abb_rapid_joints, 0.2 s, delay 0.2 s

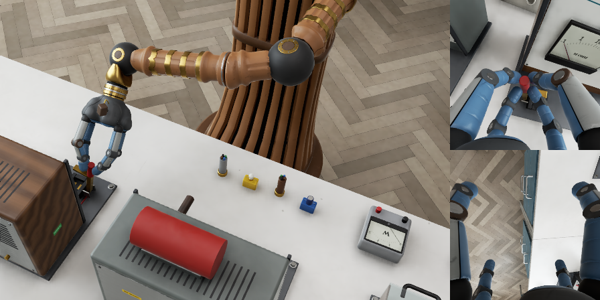R joints -3 106 81 123 79 93 103, 387 -634 1232, 16 1 -99, 72 -69 11, 195, tips 0 -110 179, 109 0 179, 0 109 179, -109 0 179. L joints 0 81 -101 82 -151 81 69, 828 -186 1036, 79 6 -62, 57 -46 68, 21, tips 0 21 179, 22 -1 179, 0 -20 178, -19 0 179. Torso joints 404. Camera 1439 402 2119, -58 -22 -78, -42 91 5
T_ROB_R: MoveAbsJ [-3.5,106.5,81.4,122.6,79.4,93.1,103.2], vmax, fine, tool0;
T_ROB_R: g_MoveTo 195.4;
T_ROB_R: Set_thumb [0.0,-109.6,178.9];
T_ROB_R: Set_index [109.4,-0.1,179.0];
T_ROB_R: Set_middle [0.0,109.4,179.0];
T_ROB_R: Set_ring [-109.4,-0.1,179.0];
T_ROB_L: MoveAbsJ [-0.5,81.1,-101.0,82.2,-150.5,81.5,68.8], vmax, fine, tool0;
T_ROB_L: g_MoveTo 21.5;
T_ROB_L: Set_thumb [0.0,20.8,179.3];
T_ROB_L: Set_index [21.8,-0.6,179.1];
T_ROB_L: Set_middle [0.2,-20.2,178.5];
T_ROB_L: Set_ring [-19.1,0.3,179.0];
Set_torso [404.3];

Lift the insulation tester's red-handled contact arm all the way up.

T_ROB_R: MoveAbsJ [-3.4,106.5,81.5,122.5,79.4,93.0,103.2], vmax, fine, tool0;
T_ROB_L: MoveAbsJ [7.5,76.5,-96.8,88.2,-153.5,77.2,79.6], vmax, fine, tool0;
T_ROB_L: g_MoveTo 3.3;
T_ROB_L: Set_thumb [0.0,9.4,173.4];
T_ROB_L: Set_index [5.0,1.1,170.4];
T_ROB_L: Set_middle [0.4,-4.3,170.6];
T_ROB_L: Set_ring [-4.8,-0.6,170.7];
